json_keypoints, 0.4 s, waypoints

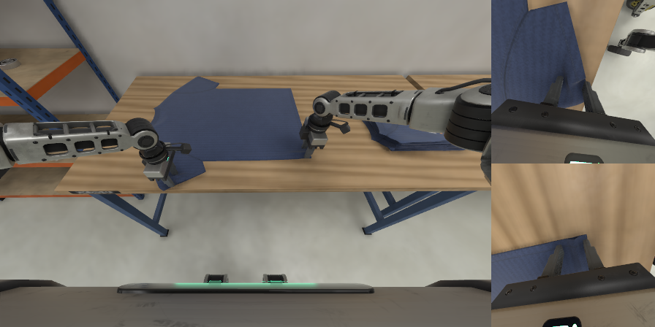R 532 -233 814, 1 0 -100, -100 -1 -1, 38. L 409 252 815, 0 0 -100, -100 0 0, 38. Base. Head 0 54. Camera 112 0 1314, 58 0 -81, 0 -100 0
{"right": {"points": [530.7, -233.3, 934.3, 560.5, -233.3, 814.5, 502.5, -233.5, 814.1]}, "left": {"points": [409.0, 252.7, 934.5, 380.2, 252.3, 814.5, 437.9, 252.2, 814.5]}, "base": [0.0, 0.0, 0.000], "head": [0.000, 0.949]}

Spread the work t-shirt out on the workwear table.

{"right": {"points": [530.5, -233.4, 930.3, 555.9, -233.4, 810.3, 505.1, -233.6, 810.3]}, "left": {"points": [408.7, 252.6, 931.0, 383.6, 252.1, 811.0, 433.9, 252.2, 811.0]}, "base": [-0.2, 0.0, 0.000]}
